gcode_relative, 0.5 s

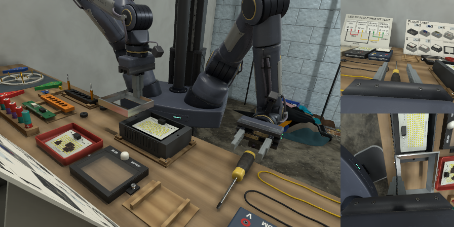R 362 -22 902, 1 0 -100, 95 -33 1, 2. L 491 325 862, 96 -26 -6, -26 -96 0, 53. Base. Camera 978 285 1163, -86 -27 -43, -32 94 5

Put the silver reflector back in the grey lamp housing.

T1 G91 G1 X40.6 Y99.2 Z-0.6 A0.8 B-2.0 C0.0 S0.0
T2 G91 G1 X0.4 Y0.2 Z-0.3
